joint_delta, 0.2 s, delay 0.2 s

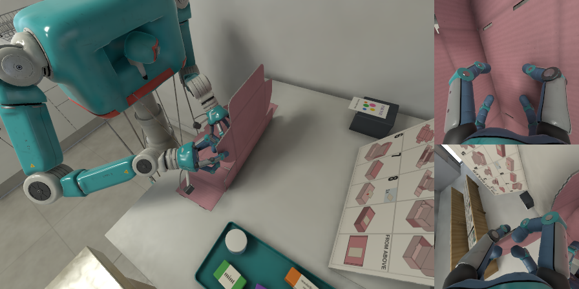R joints 14 31 -38 111 -2 -12 -69, 491 -88 154, 77 64 -2, -63 74 -23, 5, tips 0 0 124, 19 0 91, 0 19 91, -19 0 91. L joints 2 -4 -37 114 -19 -80 67, 404 57 34, 64 -13 -76, -66 -59 -46, 72, tips 0 43 123, 43 0 123, 0 -43 123, -43 0 123. Torso joints 502. Base. Camera 720 -349 605, -45 47 -76, 80 59 -11

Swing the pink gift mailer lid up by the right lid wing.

R582527472447634478596501t500499500i500500500m500500500r500500500 L498503499492498507503505t500505501i500500500m500501500r497500501
